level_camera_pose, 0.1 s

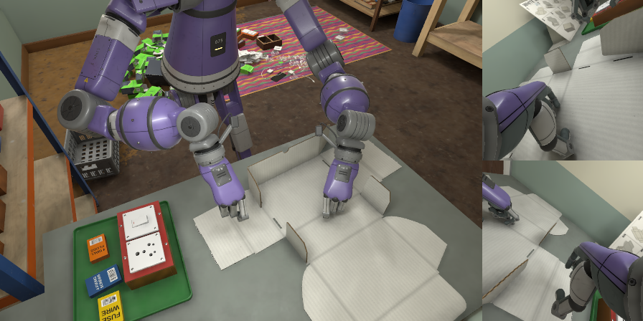R -38 599 401, -3 100 7, 49 7 -87, 29, tips 16 17 107, 16 78 107, 6 44 74, -10 40 66. L 211 678 454, 0 100 -1, 34 1 94, 29, tips 16 -17 107, 16 -78 107, 6 -44 74, -10 -41 66. Base. Camera 677, -2 74 67, 100 3 0
R490650350497600507549507413029t500500500i500500500m500500500r500500500 L553670363500600499534501594029t500500500i500500500m500500500r500500500 B500500500

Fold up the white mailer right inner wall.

R484654345498600508520508402029m500499500 L553673364500600500534500594030i500498501m500500501
